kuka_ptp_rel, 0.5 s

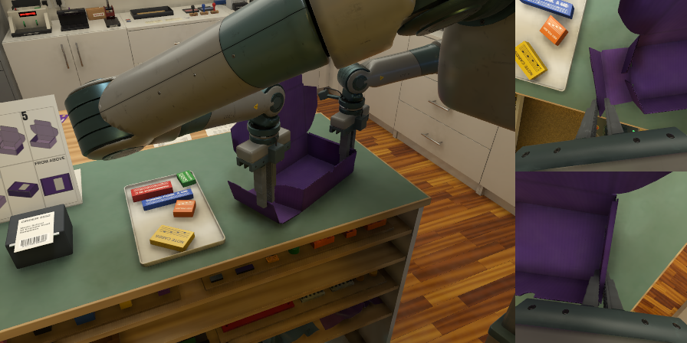R joints 49 30 -82 99 -128 83 -125, 530 -122 27, 0 0 -100, 24 -97 0, 9. L joints 56 46 -92 121 -126 80 -87, 453 213 85, 0 0 -100, 25 -97 0, 17. Torso joints 932. Base. Camera -184 626 662, 71 -44 -55, -54 -84 -3

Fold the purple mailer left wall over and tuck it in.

R: PTP_REL {A1 -0.13, A2 -0.22, A3 -0.11, A4 -0.75, A5 -0.06, A6 -0.43, A7 -0.35}
R: GRIP(0.1)
L: PTP_REL {A1 0.25, A2 -1.85, A3 0.25, A4 -1.27, A5 0.87, A6 0.44, A7 0.26}
L: GRIP(16.4)
